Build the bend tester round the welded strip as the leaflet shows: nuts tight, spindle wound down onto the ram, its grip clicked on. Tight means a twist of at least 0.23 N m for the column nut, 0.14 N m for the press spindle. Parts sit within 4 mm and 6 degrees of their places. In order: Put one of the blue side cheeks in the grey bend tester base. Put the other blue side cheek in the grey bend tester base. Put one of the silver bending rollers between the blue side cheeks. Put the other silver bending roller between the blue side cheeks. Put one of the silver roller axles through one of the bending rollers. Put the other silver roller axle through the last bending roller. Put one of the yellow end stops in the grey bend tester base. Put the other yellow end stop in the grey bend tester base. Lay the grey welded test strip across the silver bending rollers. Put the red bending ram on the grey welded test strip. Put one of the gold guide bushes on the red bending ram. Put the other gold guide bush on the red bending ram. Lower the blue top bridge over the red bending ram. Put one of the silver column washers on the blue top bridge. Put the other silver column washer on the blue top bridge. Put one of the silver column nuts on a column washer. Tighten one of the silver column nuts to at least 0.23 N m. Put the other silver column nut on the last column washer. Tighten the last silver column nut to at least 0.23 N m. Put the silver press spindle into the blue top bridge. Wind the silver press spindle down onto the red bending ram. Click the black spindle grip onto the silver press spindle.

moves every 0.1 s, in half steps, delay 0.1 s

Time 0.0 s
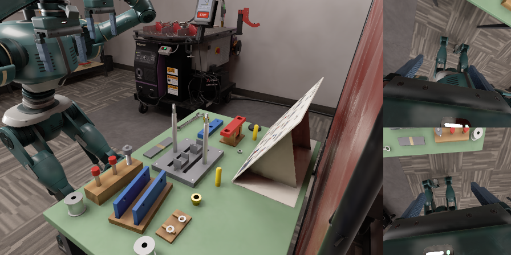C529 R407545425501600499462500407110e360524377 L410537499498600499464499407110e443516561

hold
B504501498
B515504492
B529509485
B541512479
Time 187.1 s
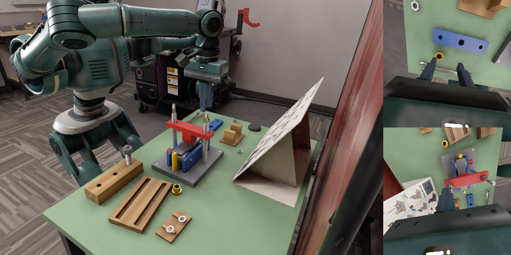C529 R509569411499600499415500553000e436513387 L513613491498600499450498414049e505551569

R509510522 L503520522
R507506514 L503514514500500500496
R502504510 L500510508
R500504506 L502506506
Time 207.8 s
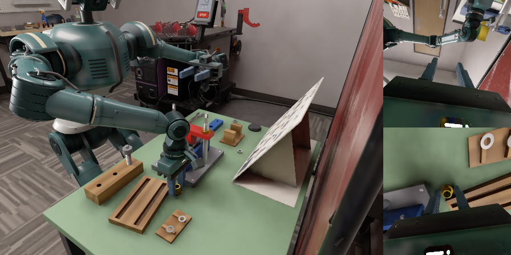C529 R486627386501600499447499415035e422544362 L497555430447499415585504447046e510571552

hold
hold
R500500500500500500465
hold
hold
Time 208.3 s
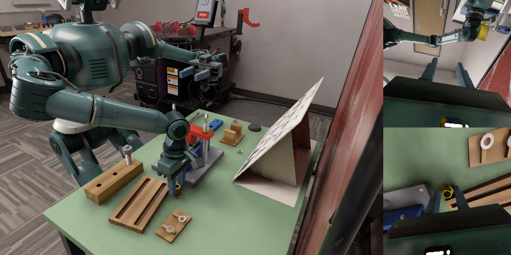C529 R486627386501600499447499415024e422544362 L497555431447499415585503447046e510571552

hold
hold
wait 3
R500490500
R500480500
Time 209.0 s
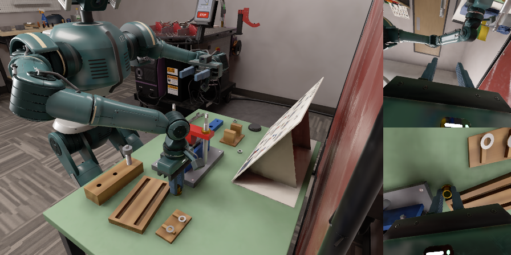C529 R486627386501600499447499415020e421544362 L497555430447499415585503447046e510571552

R500468500
R500458500
R500448500
R500442500
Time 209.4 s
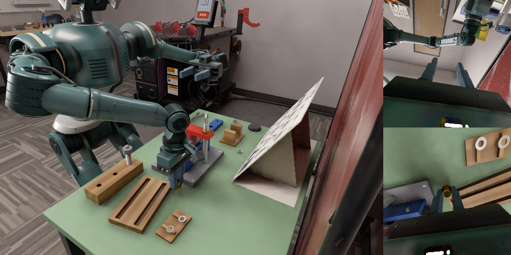C529 R486619386501600499447499415020e420539362 L497555430447499415585503447046e510571552

R500440500
R500440500502500500500
R500442502504500498500e488470501
R500446504504500498500 Le502494502
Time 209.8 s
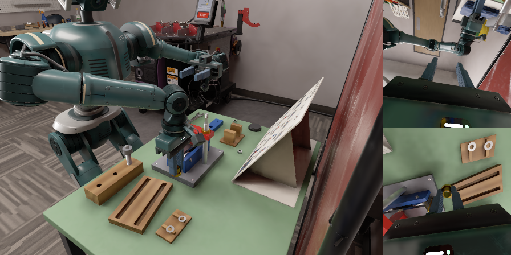C529 R486606386501600500447501415020e417533361 L497555430447499415585503447046e510571552

R500448508508500496500
R498450510512500493500
R497456512514500491500
R499456514518500489500
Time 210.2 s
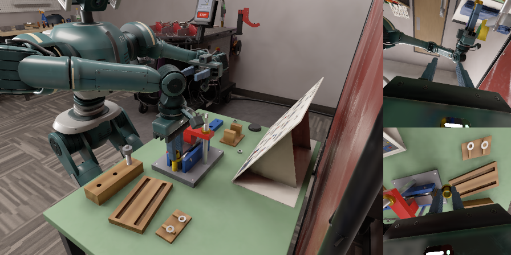C529 R486594388506600507447509416020e413529360 L497555430447499415585503447046e510570552

R499460518521500487500
R497462522523500485500
R497464522525500483500
R497464522525500483500
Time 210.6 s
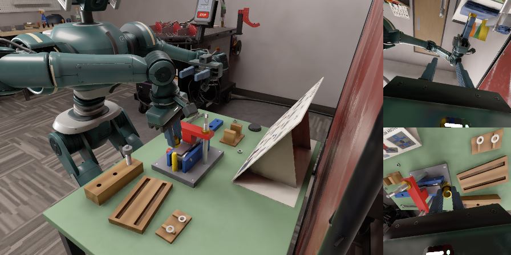C529 R486586392515597520449525418020e407530357 L497555430447499415585503447046e510570552

R497466522525500485500
R499464522525500485500
R497464522525500483500
R497462520525500483500
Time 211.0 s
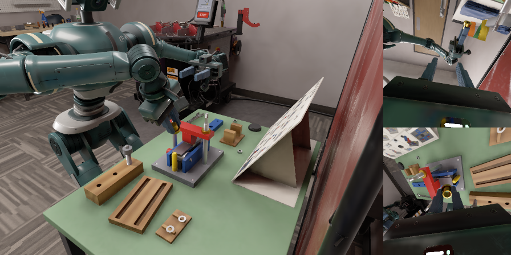C529 R485577397528587541454549426020e398534354 L497555431447499415585503447046e510570552

R497462520525500485500
R497464522525500485500
R497464524527500483500
R497466524527500483500
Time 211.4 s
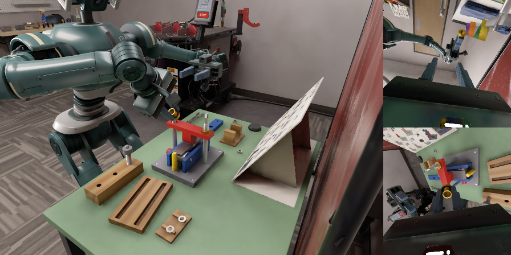C529 R484570401537575554460566436020e393537352 L497555431447499415585503447046e510570552

R499470526525500483500
R503472530525500483500e484516497
R503476532525498485500
R503480532525498485500
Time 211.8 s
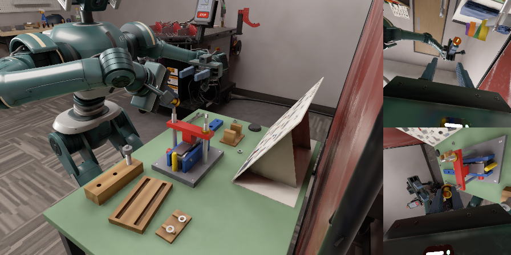C529 R485562408546555569471583453020e388542351 L497555431447499415585503447046e510570552

R508484536527500483500
R510486538527500483500
R510488538525500483500
R510488540525500483500
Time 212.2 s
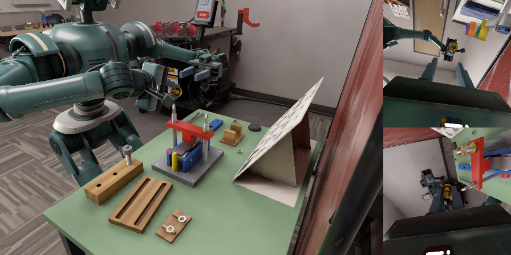C529 R486558416552534579483594471020e388550351 L497555430447499415585503447046e510570552

R510488538525500485500
R510488536525500485500
R507490532523500485500e510554508
R505492524518500489500e508554510
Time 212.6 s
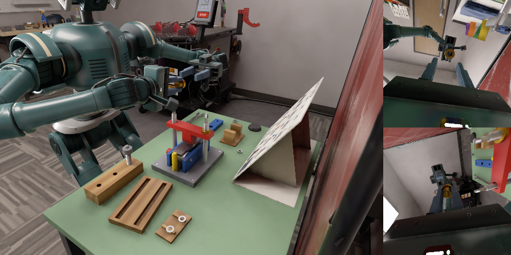C529 R488556424554512583494599489020e390560352 L497555430447499415585503447046e511570552

R505494518514500491500
R503494514510500494500
R502498508e504524506
R500498504502500498500
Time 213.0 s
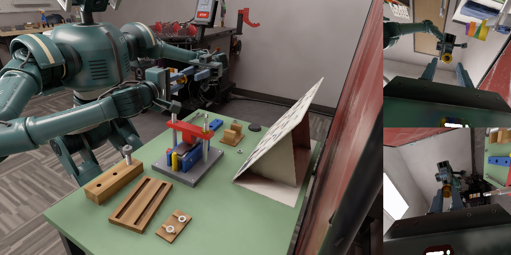C529 R489554428555501583500600498020e392568354 L497555431447499415585503447046e511570552

R500500502502500498500
Re500510504
hold
hold
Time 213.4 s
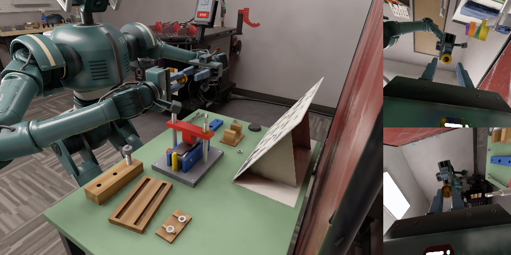C529 R489554428555500584501600499020e392570355 L497555431447499415585503447046e511570552

hold
hold
L498500498
L496500494
L494500490
